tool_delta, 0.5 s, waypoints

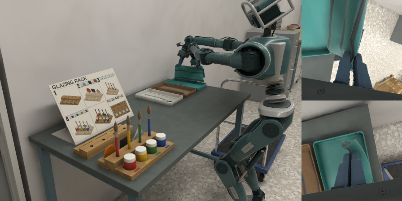R 230 462 2079, -30 94 13, 59 7 81, 2. L 365 460 1968, 33 79 52, 46 -61 64, 8. Base. Camera 614, 0 35 94, 100 1 0

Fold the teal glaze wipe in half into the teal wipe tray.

R500500500500500500498 L500501500500500500497 B500500500
